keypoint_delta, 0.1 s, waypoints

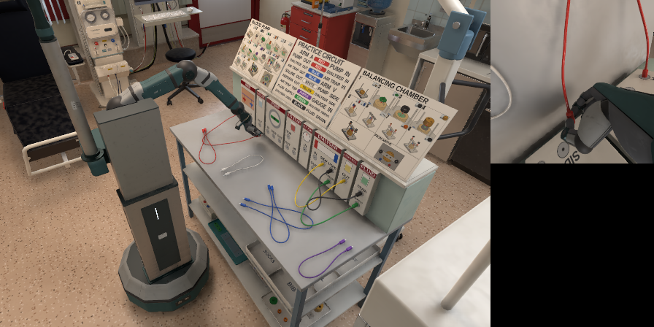R 85 1061 1524, 80 56 -24, -24 65 72, 2, tips 18 34 106, 19 57 108, 7 45 62. Base. Camera 1978, 0 64 77, 100 0 0

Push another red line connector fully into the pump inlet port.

R512501515502503512502499503t500508496i501491494m500500500 B500500500
